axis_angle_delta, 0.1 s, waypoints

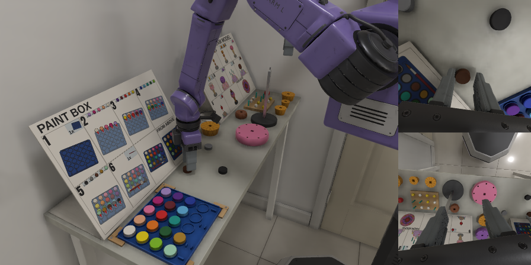R 384 -127 1089, 0 0 -100, -50 87 0, 60. L 448 275 813, 0 0 -100, -87 50 0, 34. Base. Camera -70 778 1335, 60 -63 -50, -73 -69 0

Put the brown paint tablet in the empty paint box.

right position: 0.0 0.0 -0.1; rotation: -0.36 0.31 -0.88 0.9
left position: 0.1 -0.1 -1.0; rotation: 0.91 0.15 0.39 0.3
base: 0.1 0.0 0.0
